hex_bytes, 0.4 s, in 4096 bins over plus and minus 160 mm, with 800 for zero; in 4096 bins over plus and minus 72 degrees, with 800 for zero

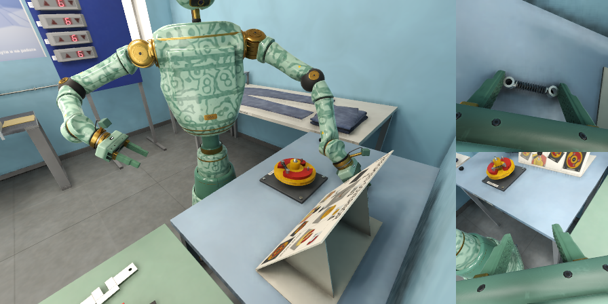R -327 359 615, 82 57 -4, -5 1 -100, 60. L 495 573 634, 57 71 -41, -59 0 -81, 80. Base. Camera 590, -3 50 87, 100 7 0

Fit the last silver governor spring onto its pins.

80080080080080080073382F7FF7C08008008005CB800800800
